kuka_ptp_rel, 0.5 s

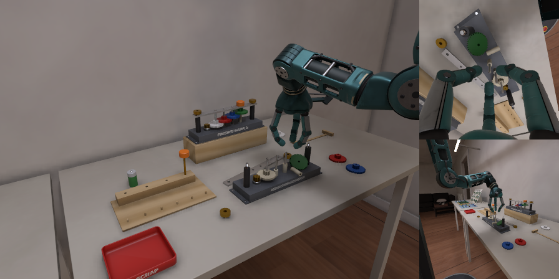R joints -17 -1 104 -38 -89 -112, 402 24 928, 0 -1 -100, -56 83 -1, 29, tips 0 -23 152, 20 11 153, -20 11 152. Torso joints 840. Base. Camera -151 546 1257, 83 -39 -40, -44 -90 -3

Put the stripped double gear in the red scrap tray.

PTP_REL {A1 -11.26, A2 3.85, A3 -5.85, A4 -1.95, A5 -5.35, A6 9.84}
GRIP(28.2)
SET_middle({middle_x 1.2, middle_y -0.2, middle_z -0.1})
